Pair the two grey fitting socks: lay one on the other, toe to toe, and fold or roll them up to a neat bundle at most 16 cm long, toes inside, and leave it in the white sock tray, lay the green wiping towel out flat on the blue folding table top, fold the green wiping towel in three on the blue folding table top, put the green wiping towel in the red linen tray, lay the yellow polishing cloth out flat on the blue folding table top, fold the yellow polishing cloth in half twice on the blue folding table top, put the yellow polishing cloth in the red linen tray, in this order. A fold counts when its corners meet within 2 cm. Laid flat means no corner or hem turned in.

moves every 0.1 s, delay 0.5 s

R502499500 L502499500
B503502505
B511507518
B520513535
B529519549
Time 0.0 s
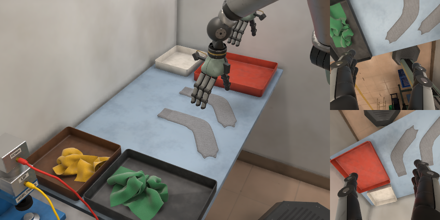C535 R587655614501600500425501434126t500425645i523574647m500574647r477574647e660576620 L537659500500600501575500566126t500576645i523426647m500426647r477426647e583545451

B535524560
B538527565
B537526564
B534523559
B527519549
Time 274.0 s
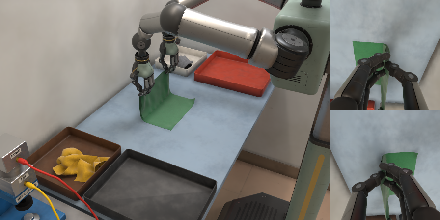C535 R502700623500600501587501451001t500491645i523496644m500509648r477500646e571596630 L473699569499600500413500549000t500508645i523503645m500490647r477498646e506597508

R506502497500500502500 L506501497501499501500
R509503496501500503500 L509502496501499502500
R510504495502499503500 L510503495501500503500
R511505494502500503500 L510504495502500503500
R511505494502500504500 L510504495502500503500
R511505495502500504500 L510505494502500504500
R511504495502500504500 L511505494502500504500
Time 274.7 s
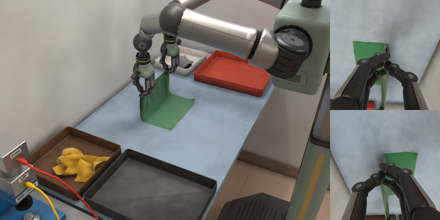C535 R503701622497600501587503452001t500491645i523496644m500509648r477500646e573596633 L475700568498600500412498548000t500508645i523503645m500490647r477499646e505597506

R511505495502500504500 L511505494502500504500
R511505494502500504500 L511505495502500504500
R511506494502500505500 L510506495503500504500
R510506495503500505500 L510506495503500505500
R511506495503500505500 L510506494502499505500
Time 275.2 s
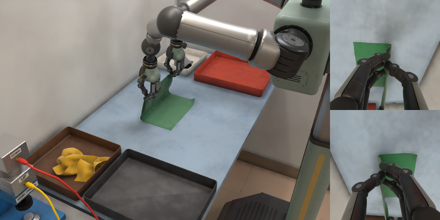C535 R508704619490599505587511452001t500491645i523496644m500509648r477500646e577596638 L480703565491600504413490548000t500508645i523503645m500490647r477498646e504596499

R510506495502500505500 L510506494502500505500
R510507496502500505500 L510507495503500505500
R510507496503500505500 L509508495503500505500
R510508495503500505500 L509508494503500505500
R510508495503500505500 L510507494503500506500
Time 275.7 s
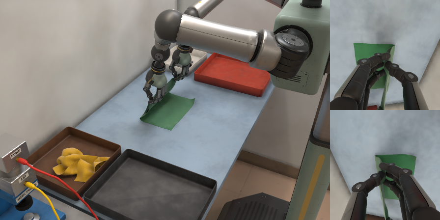C535 R514708616481598510586522453001t500491645i523496644m500509648r477500646e580597642 L485707563482598509414480547000t500508645i523503644m500490647r477499646e502597494

R509508495503500505500 L510507495503500506500
R509507495503500506500 L509507496503500505500
R509508495503500506500 L509508496503500505500
R509508495503500506500e501514503 L509508496503500506500e498513498
R509508495503500506500 L509508495503500506500
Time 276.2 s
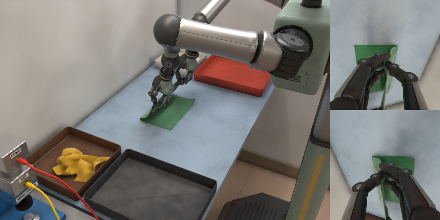C535 R518712614473595515583531455001t500491645i523496644m500509648r477500646e582599644 L489711560473595514416470546000t500508645i523503644m500490647r477499646e501600490

R508508496503500506500e501517504 L508508495503500506500e498516495
R508509496503500506500 L508508495503500506500
R508509496503500506500 L509509495503500506500
R508509496503500506500 L509510495503500507500e499515501
R509508495503500506500e499517500 L509510495503500507500e499519498
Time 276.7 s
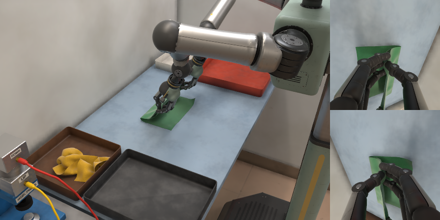C535 R522716611462590520579543457001t500491645i523496644m500509648r477500646e582604645 L494716558464591519420459544000t500508645i523503644m500490647r477499646e500605489

R509508495504500507500e501522501 L509509495504500506500
R509509496504501507500e501523501 L509508495504500506500e500520496
R509508496503500506500 L509507496503500506500e500522495
R509509495503500506500e500520500 L509508496503500506500
R506506496503500505500e503520501 L508506497503500505500e501517497
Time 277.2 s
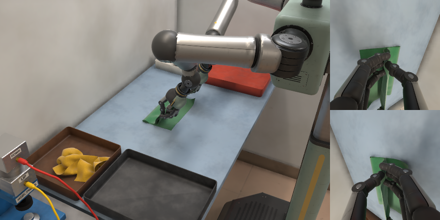C535 R526721609453584525574553460001t500491645i523496644m500509648r477500646e581611645 L497721556453585524426447541000t500508645i523503644m500490647r477499646e500613488

R505504497502500504500 L506505498502500504500e501516494
R503502499e503508501
hold
hold
hold
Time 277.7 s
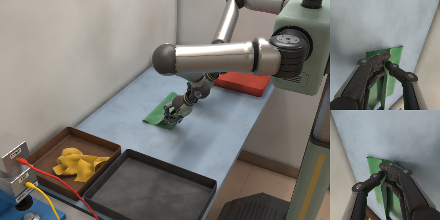C535 R529726607444577530568564463001t500491645i523496644m500509648r477500646e582623645 L501725554445578529432438538000t500508645i523503644m500490647r477499646e500623486

hold
L501499499
R502500499 L501500499
R503500499501500501500 L502501499501500501500
R503501499 L503501499501500502500
R503501499501501502500 L503501498502500503500
R504501499501501503500 L504502498
